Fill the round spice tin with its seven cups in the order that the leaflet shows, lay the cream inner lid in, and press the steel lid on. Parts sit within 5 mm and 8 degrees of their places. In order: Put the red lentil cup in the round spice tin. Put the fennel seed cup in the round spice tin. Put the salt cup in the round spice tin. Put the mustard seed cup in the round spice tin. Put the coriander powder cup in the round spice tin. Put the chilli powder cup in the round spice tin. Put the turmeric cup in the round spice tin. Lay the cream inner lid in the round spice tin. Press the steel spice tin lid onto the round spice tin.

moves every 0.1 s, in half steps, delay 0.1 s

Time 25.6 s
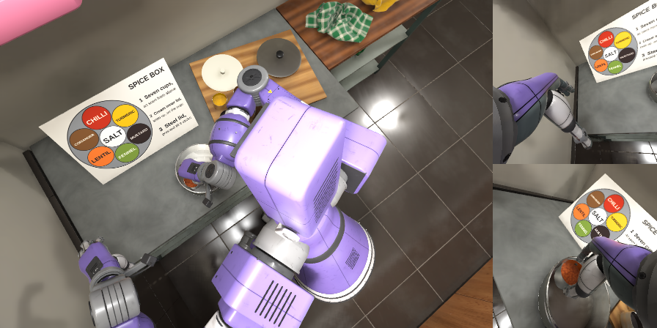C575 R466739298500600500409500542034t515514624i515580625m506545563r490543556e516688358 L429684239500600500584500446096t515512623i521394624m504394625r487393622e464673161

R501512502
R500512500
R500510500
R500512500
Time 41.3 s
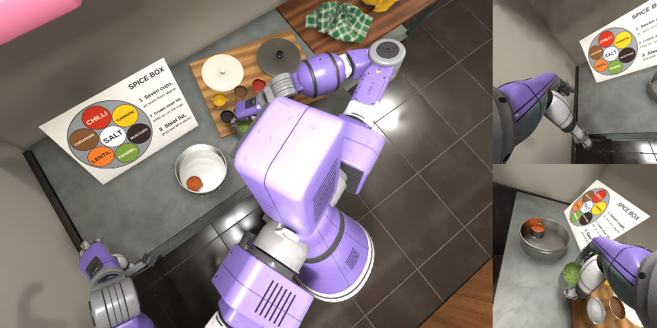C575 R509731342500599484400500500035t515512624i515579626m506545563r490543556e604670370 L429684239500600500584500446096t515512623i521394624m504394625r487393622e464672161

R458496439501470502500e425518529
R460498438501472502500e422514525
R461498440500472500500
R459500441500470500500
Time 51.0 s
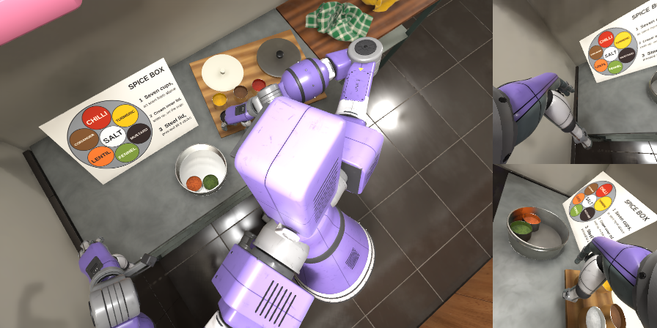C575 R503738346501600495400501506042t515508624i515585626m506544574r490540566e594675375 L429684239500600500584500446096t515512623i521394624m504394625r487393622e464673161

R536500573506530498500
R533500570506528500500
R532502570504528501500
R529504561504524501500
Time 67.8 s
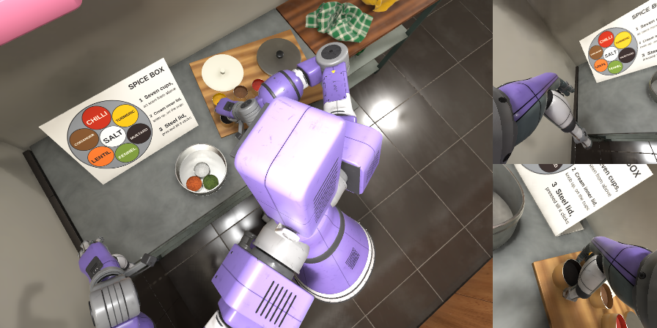C575 R495753363510598518413500549037t515510624i515581625m506543574r490540566e575685378 L429684239500600500584500446096t515512623i521394624m504394625r487393622e464673161

Rt500501500i500499500
Rt500505500i501495500m500500499r500500499
Rt500510499i501490499m500500497r500500497
hold
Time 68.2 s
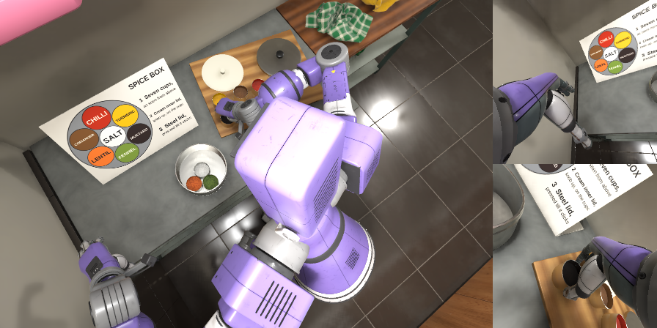C575 R495753363510598518413500549035t515511624i515579625m506543574r490540566e575685378 L429684239500600500584500446096t515512623i521394624m504394625r487393622e464673161

Rt501511499i501489499m500500497r500500497
Rt501511499m500500497r500500497
Rm500500497
Rm500500497r500500497
hold
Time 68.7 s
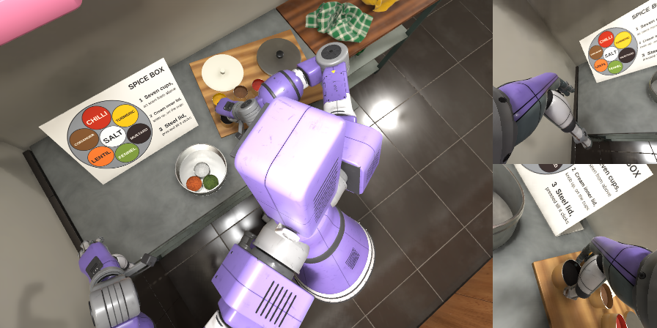C575 R495753363510598518413500549034t515512624i515578625m506544568r490540561e575685378 L429684239500600500584500446096t515512623i521394624m504394625r487393622e464673161

R500498500m500500497r500501497
R500496500
R500490500m500500497r500501497
R500484500
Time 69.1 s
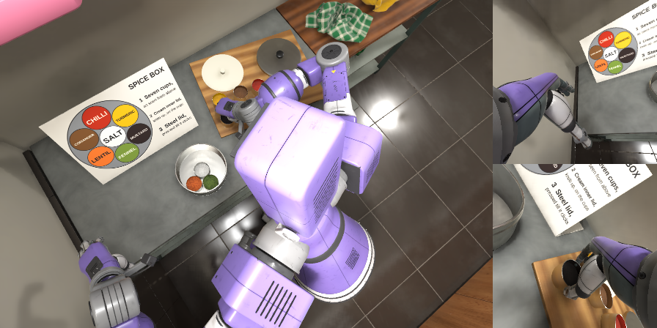C575 R495753363510598518413500549033t515512624i515578625m506544566r490541558e576685378 L429684239500600500584500446096t515512623i521394624m504394625r487393622e464673161

R500476500m500501498r500501498
R500468500
R500462500
R500456500502500499500
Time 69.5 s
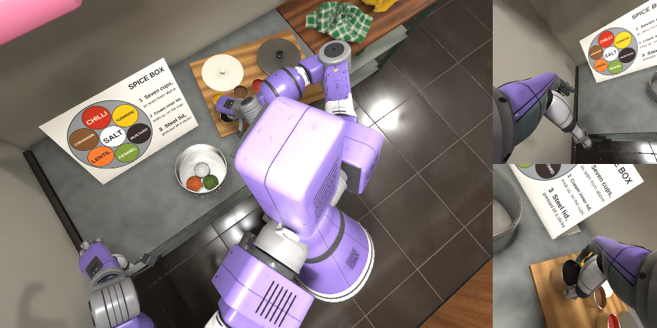C575 R495747363510598518413500549034t515512624i515578625m506544564r490542556e576683378 L429684239500600500584500446096t515512623i521394624m504394625r487393622e464673161

R502450499502506499500
R501446496500514500500
R496450485500520500500
R492458469500526500500
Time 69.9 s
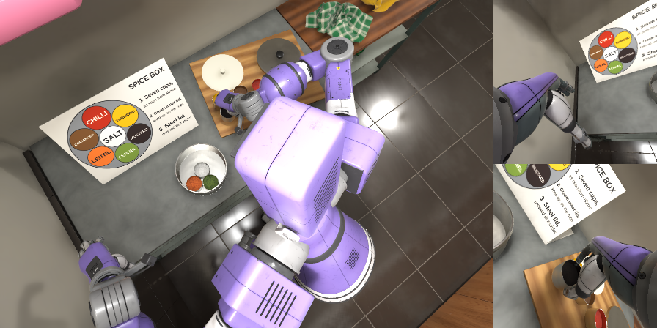C575 R495737362511598518416500555034t515512624i515578625m506545563r490542556e576680379 L429684239500600500584500446096t515512623i521394624m504394625r487393622e464673161

R490474457500528500500e428504503
R488484447500528500500
R487494444499528498500
R486496442499530498500e401508486
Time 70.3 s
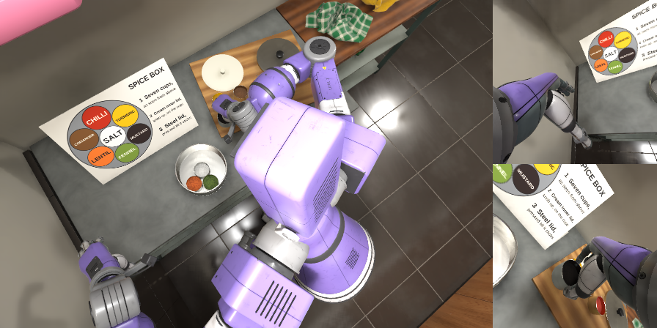C575 R493731351514598514431500572034t515512624i515578625m506545563r490542556e558682379 L429684239500600500584500446096t515512623i521394624m504394625r487393622e464673161

R488498441499530498500e399496480
R488498439502528499500e399476480
R488500439500528500500e397454472
R487498444500528500500e402438467
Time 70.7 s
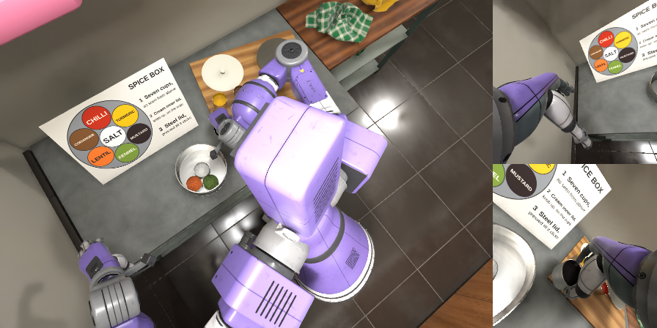C575 R491731340517598512445499584034t515512624i515578625m506545563r490542556e542681375 L429684239500600500584500446096t515512623i521394624m504394625r487393622e464673161

R487496445499530498500e408442459
R487496444499530498500e415454453
R489496443500530500500e424464450
R489496445500530500500e431472446
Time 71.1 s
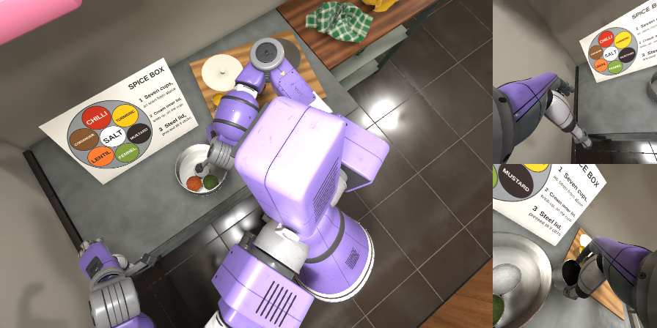C575 R488731328519598508464499593034t515512624i515578625m506545563r490542556e523669367 L429684239500600500584500446096t515512623i521394624m504394625r487393622e464673161

R489500445500528500500e437478445
R491506442499528498500e444486447
R492516455500520500500e456490454 Le502496499
R495530472e470490465
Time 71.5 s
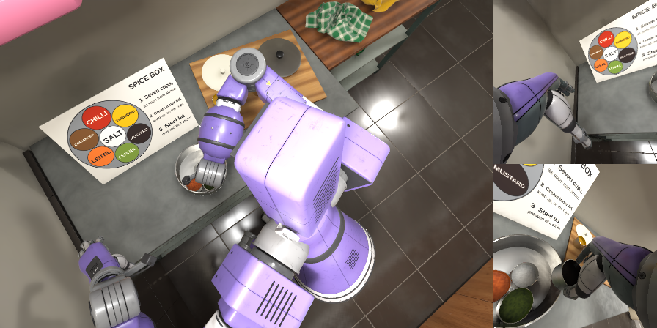C575 R486731316521598504484499599034t515512624i515578625m506545563r490542556e509665356 L429684239500600500584500446096t515512623i521394624m504394625r487393622e463673161

R499538488e482490478
R499536496e487486483
R498528501e489486484
R500524500e493492489
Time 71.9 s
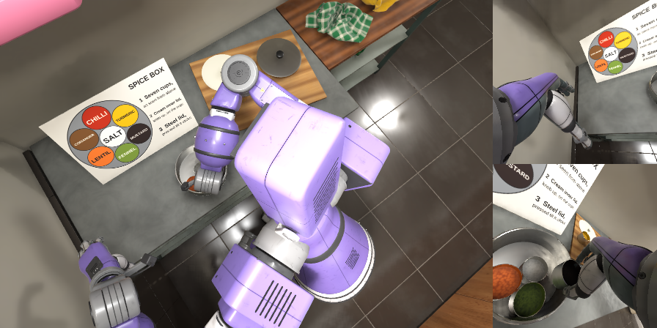C575 R486739314521598504485499599034t515512624i515578625m506545563r490542556e505662350 L429684239500600500584500446096t515512623i521394624m504394625r487393622e464672161

R500518500t502511499m500501499r500501500e496498495
R500512500e496498495
Re497500497
R500500500
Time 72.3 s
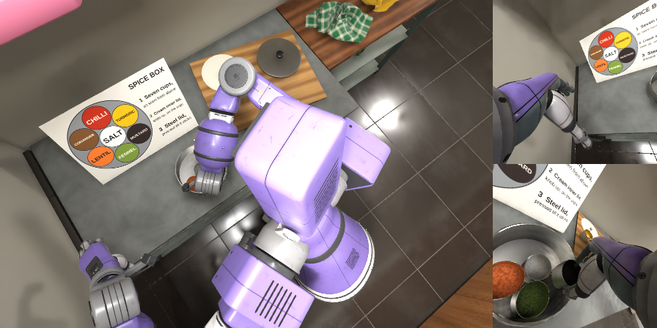C575 R486743314521598504485499599034t516512624i515578625m506545563r490543556e503662348 L429685239500600500584500445096t515512623i521394624m504394625r487393622e464673161

hold
hold
hold
R502502499
R505504496
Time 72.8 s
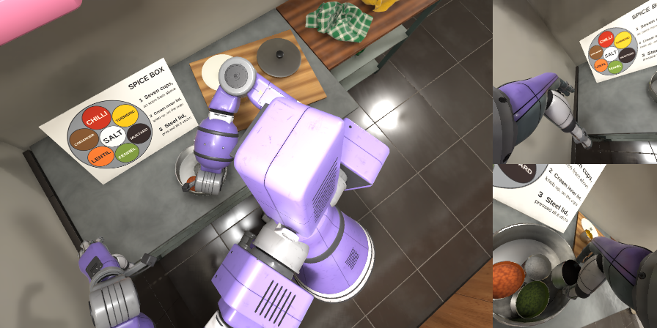C575 R486742314521598504485499599034t516512624i515578625m506546563r490543556e503661348 L429684239500600500584500446096t515512623i521394624m504394625r487393622e464672161

R505504496500498500500
R505504496
R503504497
R502506499t500510499
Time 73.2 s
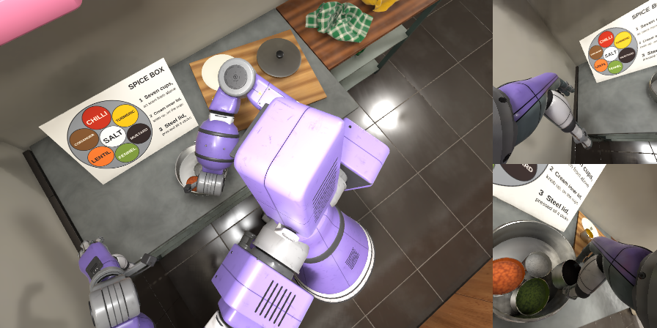C575 R487743313521598504484499599034t516512624i515578625m506546563r490543556e503662348 L429684239500600500584500446096t515512623i521394624m504394625r487393622e464672161

R500506500
R500508500
R500510500
R500510500
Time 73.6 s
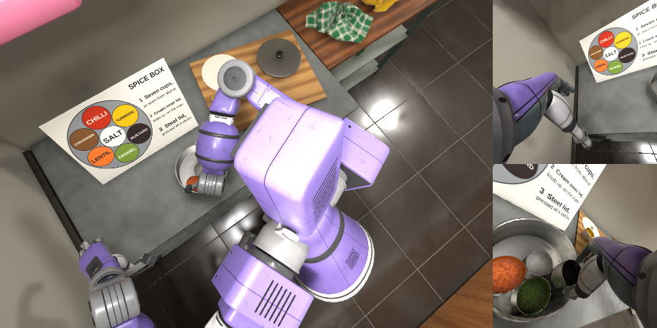C575 R487745313521598504484499599034t516512624i515578625m506546563r490543556e503663348 L429684239500600500584500446096t515512623i521394624m504394625r487393622e464672161

R499510498
R499512498
R499512498
R500512500
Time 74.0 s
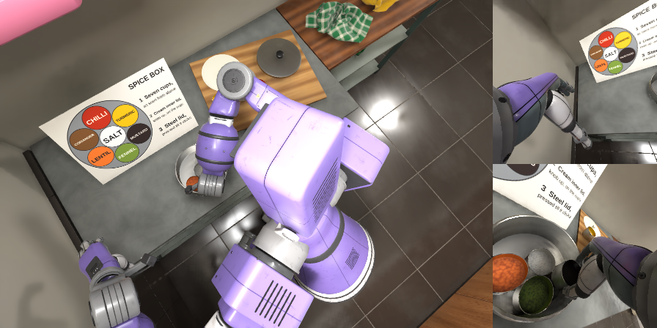C575 R487747313521598504484499599034t516512624i515578625m506546563r490543556e502665347 L429684239500600500584500446096t515512623i521394624m504394625r487393622e464672161

R500512500
R501512498
R501512498
R500512500
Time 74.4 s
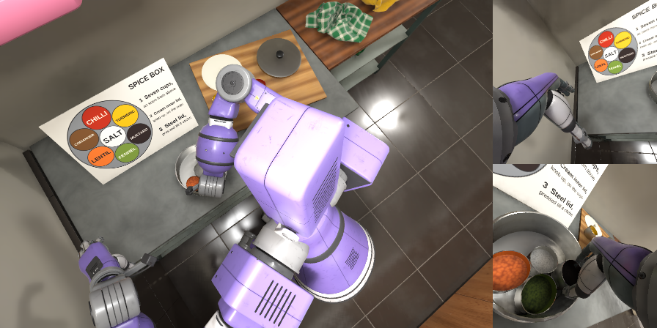C575 R487750312521598504484499599034t516512624i515578625m506546563r490543556e502667347 L429684239500600500584500446096t515512623i521394624m504394625r487393622e464672161

R500512500
R499510498
R499510498
R500508500
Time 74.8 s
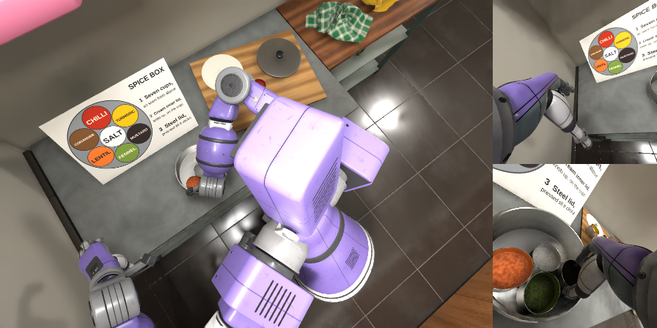C575 R487752312521598504484499599034t516512624i515578625m506546563r490543556e501668346 L429684239500600500584500446096t515512623i521394624m504394625r487393622e464672161

R500506500t499510499
R500504500
hold
hold
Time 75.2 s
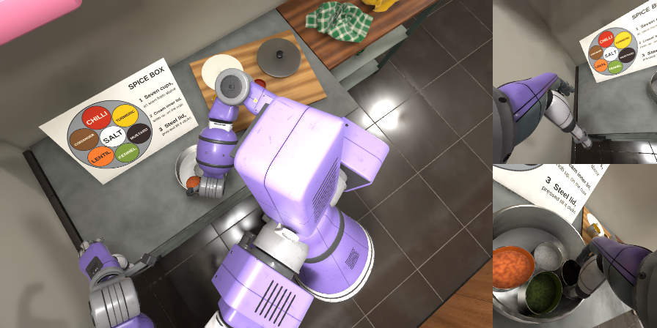C575 R487754312521598504484499599034t515512624i515578625m506546563r490543556e501669346 L429684239500600500584500446096t515512623i521394624m504394625r487393622e464672161

hold
R501500498
R501502496
R501504496
R501506498
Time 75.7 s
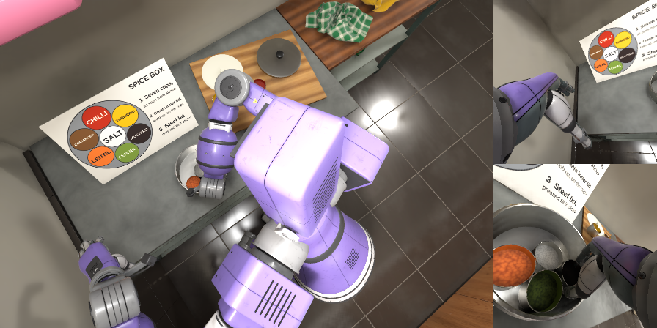C575 R487754312521598504484499599034t515512624i515578625m506546563r490543556e501670345 L429684239500600500584500446096t515512623i521394624m504394625r487393622e464672161

hold
R500504500
R500504500
R500504500
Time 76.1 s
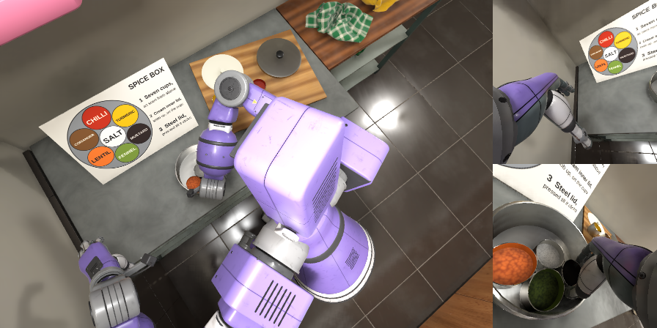C575 R487755311521598504484499599034t515512624i515578625m506546563r490543556e501670345 L429684239500600500584500446096t515512623i521394624m504394625r487393622e464672161

Rt502510499
R500500500
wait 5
Rt501509500i501491499
Rt500504500i500496500
Rt500499500i500501500
Rt500499500
Rt500498500i500502500
Rt500498500i500502500
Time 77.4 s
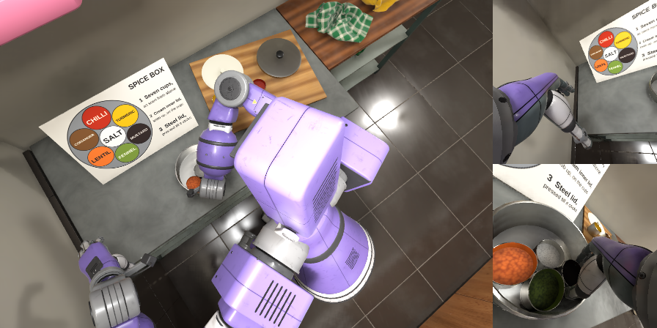C575 R487755311521598504484499599038t515510624i515580626m506546563r490543556e501671345 L429684239500600500584500446096t515512623i521394624m504394625r487393622e464672161

Rt500496500i500505500m500500501
Ri500505500m500499505r500498505
Rt500499500m500498507r500499505
Rm500498507r500499505
Rm500499507r500499505
